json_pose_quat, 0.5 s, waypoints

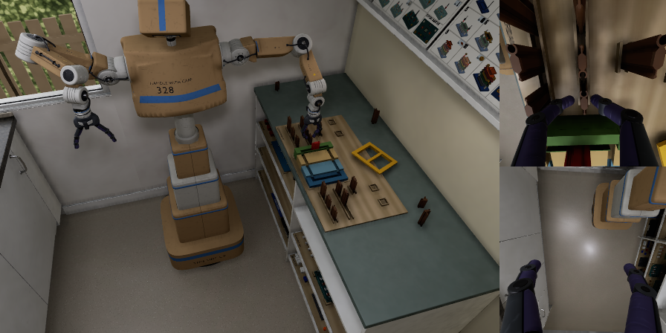R 255 -380 339, 0 0 -100, 0 100 0, 126, tips 0 -74 146, 0 74 147. L 176 622 63, 0 0 -100, 1 100 0, 24, tips 0 21 146, 0 -21 147. Base. Camera 1522 -66 1390, -67 18 -72, 26 96 -1
{"right": {"position": [0.255, -0.380, 0.339], "rotation": [0.001, 0.000, -1.000, 0.000], "gripper": 0.126, "thumb": [0.000, -0.074, 0.146], "index": [0.000, 0.074, 0.147]}, "left": {"position": [0.176, 0.622, 0.063], "rotation": [0.000, 0.005, 1.000, -0.001], "gripper": 0.024, "thumb": [0.000, 0.021, 0.146], "index": [0.000, -0.021, 0.147]}, "base": [0.000, 0.000, 0.000]}

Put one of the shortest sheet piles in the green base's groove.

{"right": {"position": [0.255, -0.381, 0.339], "rotation": [0.000, 0.000, -1.000, -0.001]}, "left": {"position": [0.174, 0.624, 0.062], "rotation": [0.000, 0.009, 1.000, 0.005], "gripper": 0.022, "thumb": [0.000, 0.017, 0.146], "index": [0.000, -0.018, 0.147]}}
